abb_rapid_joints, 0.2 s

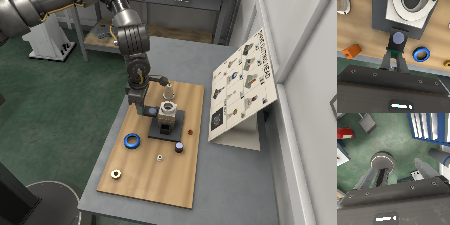R joints -33 138 46 113 -74 36 150, 453 -358 307, 0 0 -100, 0 -100 0, 110. L joints 110 54 -124 111 -70 5 -24, 468 396 82, 0 0 -100, 19 -98 0, 17. Torso joints 769. Camera 741 -115 719, -20 63 -75, 94 35 5
T_ROB_R: MoveAbsJ [-32.7,137.9,45.6,113.2,-74.1,35.7,149.9], vmax, fine, tool0;
T_ROB_R: g_MoveTo 110.0;
T_ROB_L: MoveAbsJ [110.4,53.5,-123.7,111.4,-69.8,4.8,-23.9], vmax, fine, tool0;
T_ROB_L: g_MoveTo 17.0;
Set_torso [769.3];

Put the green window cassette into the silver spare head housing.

T_ROB_L: MoveAbsJ [110.5,53.5,-123.6,111.2,-69.9,5.0,-24.0], vmax, fine, tool0;
T_ROB_L: g_MoveTo 8.7;
